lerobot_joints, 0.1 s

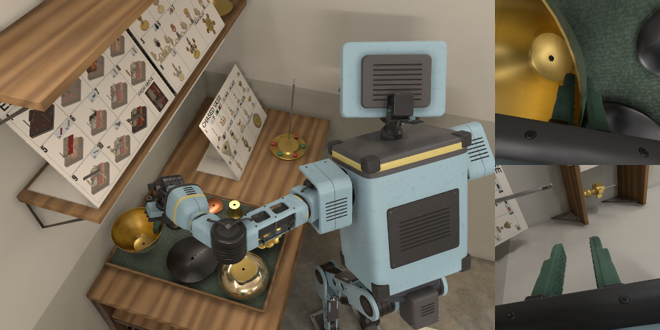R joints 64 25 -32 138 18 -35 -60, 477 -34 341, 62 70 34, -23 -25 94, 29. L joints 101 113 -81 97 74 -78 -3, 252 758 88, -5 37 -93, 14 -92 -37, 8. Torso joints 362. Base. Camera -591 700 1274, 64 -21 -74, -32 -95 -1
{"right_j1.pos": 63.8, "right_j2.pos": 25.4, "right_j3.pos": -32.5, "right_j4.pos": 138.3, "right_j5.pos": 18.1, "right_j6.pos": -35.1, "right_j7.pos": -59.5, "right_grip.pos": 26, "left_j1.pos": 100.5, "left_j2.pos": 112.6, "left_j3.pos": -80.8, "left_j4.pos": 96.9, "left_j5.pos": 74.2, "left_j6.pos": -78.2, "left_j7.pos": -2.7, "left_grip.pos": 7, "t1.pos": 362.1, "forward.pos": 0.0, "left.pos": 0.0, "turn_left.pos": 0.0}

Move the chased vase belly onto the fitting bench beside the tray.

{"right_j1.pos": 63.7, "right_j2.pos": 25.5, "right_j3.pos": -32.4, "right_j4.pos": 138.4, "right_j5.pos": 18.1, "right_j6.pos": -35.1, "right_j7.pos": -59.5, "right_grip.pos": 26, "left_j1.pos": 100.4, "left_j2.pos": 113.0, "left_j3.pos": -80.8, "left_j4.pos": 97.4, "left_j5.pos": 73.7, "left_j6.pos": -78.0, "left_j7.pos": -2.6, "left_grip.pos": 0, "t1.pos": 362.2, "forward.pos": 0.0, "left.pos": 0.0, "turn_left.pos": 0.0}
